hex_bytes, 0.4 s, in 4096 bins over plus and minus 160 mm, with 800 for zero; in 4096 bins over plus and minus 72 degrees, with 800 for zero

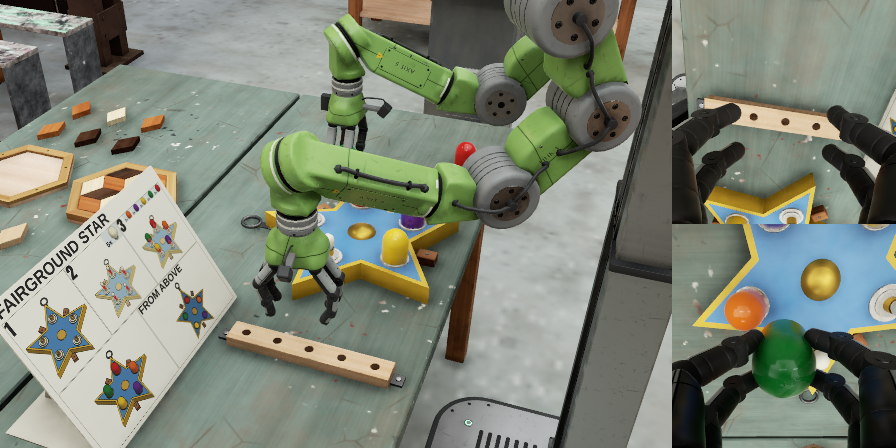R 23 765 1345, 0 100 1, -34 1 -94, 31, tips 19 -23 145, 18 24 146, -18 23 146, -18 -24 146. L -54 766 888, 0 100 0, -98 0 21, 69, tips 19 42 147, 18 -43 147, -18 -42 147, -18 43 146. Base. Camera 941, 0 57 82, 100 0 0

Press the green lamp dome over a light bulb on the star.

85EB7980A800800800DF7800800800800800800800800800800800800804801802800800800748800800800800800800800800800800800800800800800
